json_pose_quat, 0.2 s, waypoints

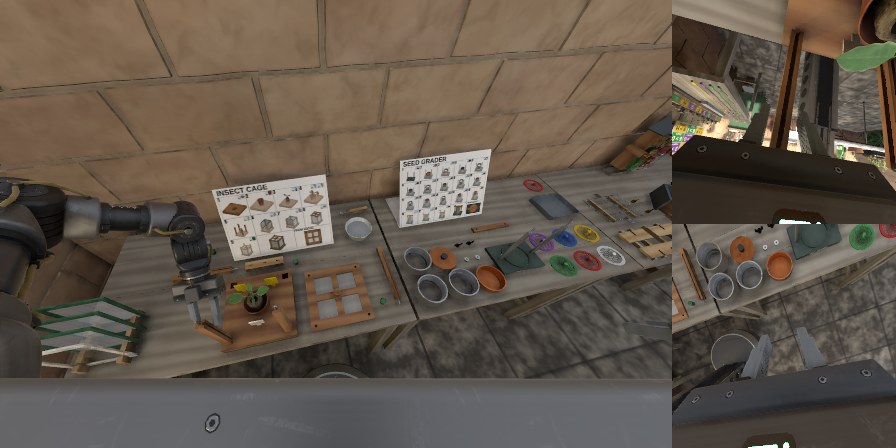R 234 -597 367, 38 1 -92, 8 -100 2, 38. L 290 346 192, -69 -15 -70, 21 -98 0, 38. Base. Head 0 52. Camera 124 0 829, 62 0 -79, 0 -100 0
{"right": {"position": [0.234, -0.597, 0.367], "rotation": [0.005, 0.980, 0.040, 0.194], "gripper": 0.038}, "left": {"position": [0.290, 0.346, 0.192], "rotation": [0.042, 0.918, 0.098, -0.383], "gripper": 0.038}, "base": [0.000, 0.000, 0.000], "head": [0.001, 0.906]}

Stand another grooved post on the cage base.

{"right": {"position": [0.289, -0.582, 0.363], "rotation": [0.013, 0.965, 0.116, 0.234]}, "left": {"position": [0.308, 0.353, 0.223], "rotation": [0.049, 0.928, 0.085, -0.360]}}
